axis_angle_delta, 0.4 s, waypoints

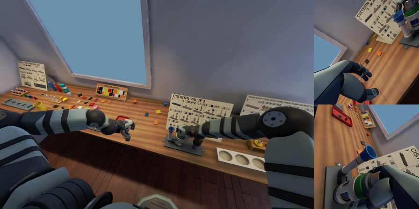R 518 -28 122, -1 -1 -100, 78 63 -1, 64, tips 12 1 104, 18 77 105, 3 78 105, -11 78 103. L 420 275 193, 0 0 -100, -100 8 0, 28, tips 13 -19 105, 20 -59 105, 5 -60 105, -8 -34 55. Base. Head 16 44. Camera 134 24 752, 69 20 -70, 28 -96 0

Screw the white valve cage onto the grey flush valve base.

right position: 0.1 0.0 0.0; rotation: 0.02 -0.02 1.00 12.6; gripper: 3.8; thumb: 0.0 0.9 0.0; index: 0.0 -0.8 0.0; middle: 0.0 -1.0 0.0; ring: 0.0 -0.8 0.0
left position: 0.0 0.0 0.0; gripper: 2.8; thumb: 0.0 0.0 0.0; index: 0.0 0.0 0.0; middle: 0.0 -0.1 0.0; ring: 0.0 0.0 0.0
base: 0.0 0.0 0.0
